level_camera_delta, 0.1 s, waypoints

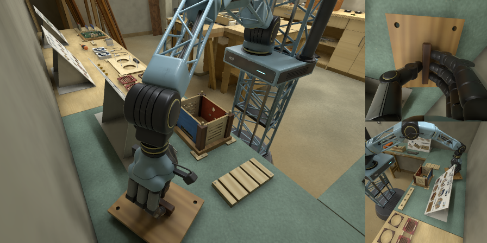R -58 481 285, -4 100 -6, -53 -7 -85, 12, tips 0 -19 176, 30 17 178, 0 16 178, -30 17 178. Base. Camera 554, 2 62 79, 100 -2 0

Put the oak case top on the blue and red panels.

R503483500500500500488t500520491i500490496m500488495r500490496 B501500500
